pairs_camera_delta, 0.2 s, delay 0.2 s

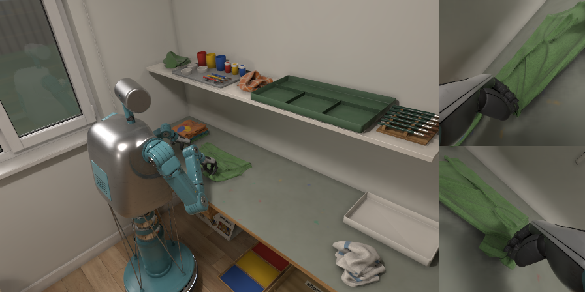R -53 156 1714, 8 85 52, 83 -34 43, 0, tips 12 50 120, 22 51 123, 5 58 125. L -216 45 1949, 7 86 51, -84 33 -44, 0, tips 17 -48 121, 22 -55 125, 6 -49 123. Base. Camera 1875, -9 -85 -52

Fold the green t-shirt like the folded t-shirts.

R: position x=+22 y=-30 z=+3 rotation rx=-1.4 ry=-2.3 rz=+0.6 thumb thumb_x=+8 thumb_y=+26 thumb_z=-16 index index_x=-3 index_y=-20 index_z=-11 middle middle_x=+0 middle_y=-15 middle_z=-7 | L: position x=+7 y=-13 z=+0 rotation rx=-2.1 ry=-2.7 rz=+1.4 thumb thumb_x=+4 thumb_y=-30 thumb_z=-19 index index_x=-3 index_y=+27 index_z=-15 middle middle_x=-1 middle_y=+7 middle_z=-4 | base forward=+0 left=+0 turn_left=+0.0
